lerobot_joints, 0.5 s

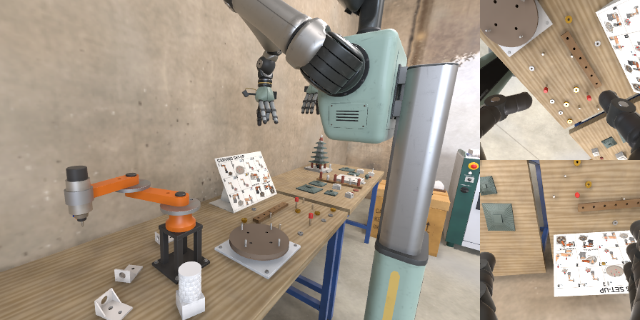R joints 3 126 16 123 -83 40 40, 366 -408 532, 0 0 -100, 0 100 0, 126, tips 0 -75 145, 23 74 147, 0 74 147, -23 74 147. L joints 130 8 -107 107 -67 35 -28, 428 -26 468, 0 0 -100, 78 -62 -1, 64, tips 0 48 145, 23 -100 132, 0 -33 134, -23 -100 132. Torso joints 885. Base. Camera -128 801 496, 62 -76 -19, -77 -64 4
{"right_j1.pos": 3.3, "right_j2.pos": 126.0, "right_j3.pos": 15.7, "right_j4.pos": 123.5, "right_j5.pos": -82.8, "right_j6.pos": 39.8, "right_j7.pos": 40.2, "right_grip.pos": 100, "right_thumb_x.pos": 0.0, "right_thumb_y.pos": -75.3, "right_thumb_z.pos": 145.1, "right_index_x.pos": 23.0, "right_index_y.pos": 73.6, "right_index_z.pos": 146.7, "right_middle_x.pos": 0.0, "right_middle_y.pos": 73.6, "right_middle_z.pos": 146.7, "right_ring_x.pos": -23.0, "right_ring_y.pos": 73.6, "right_ring_z.pos": 146.7, "left_j1.pos": 130.3, "left_j2.pos": 7.8, "left_j3.pos": -106.8, "left_j4.pos": 107.3, "left_j5.pos": -67.2, "left_j6.pos": 34.9, "left_j7.pos": -28.1, "left_grip.pos": 50, "left_thumb_x.pos": 0.0, "left_thumb_y.pos": 48.2, "left_thumb_z.pos": 144.8, "left_index_x.pos": 23.0, "left_index_y.pos": -99.8, "left_index_z.pos": 131.7, "left_middle_x.pos": 0.0, "left_middle_y.pos": -33.0, "left_middle_z.pos": 133.7, "left_ring_x.pos": -23.0, "left_ring_y.pos": -99.8, "left_ring_z.pos": 131.7, "t1.pos": 885.3, "forward.pos": 0.0, "left.pos": 0.0, "turn_left.pos": 0.0}

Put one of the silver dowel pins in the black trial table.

{"right_j1.pos": 3.3, "right_j2.pos": 126.1, "right_j3.pos": 15.8, "right_j4.pos": 123.4, "right_j5.pos": -82.9, "right_j6.pos": 40.0, "right_j7.pos": 40.2, "right_grip.pos": 100, "right_thumb_x.pos": 0.0, "right_thumb_y.pos": -75.3, "right_thumb_z.pos": 145.1, "right_index_x.pos": 23.0, "right_index_y.pos": 73.6, "right_index_z.pos": 146.8, "right_middle_x.pos": 0.0, "right_middle_y.pos": 73.6, "right_middle_z.pos": 146.8, "right_ring_x.pos": -23.0, "right_ring_y.pos": 73.6, "right_ring_z.pos": 146.8, "left_j1.pos": 116.7, "left_j2.pos": 4.8, "left_j3.pos": -108.9, "left_j4.pos": 114.2, "left_j5.pos": -64.2, "left_j6.pos": 17.8, "left_j7.pos": 6.2, "left_grip.pos": 27, "left_thumb_x.pos": 0.0, "left_thumb_y.pos": 28.8, "left_thumb_z.pos": 129.1, "left_index_x.pos": 23.0, "left_index_y.pos": -102.8, "left_index_z.pos": 128.8, "left_middle_x.pos": 0.0, "left_middle_y.pos": -19.6, "left_middle_z.pos": 130.8, "left_ring_x.pos": -23.0, "left_ring_y.pos": -102.8, "left_ring_z.pos": 128.8, "t1.pos": 884.3, "forward.pos": 0.0, "left.pos": -0.1, "turn_left.pos": 0.0}
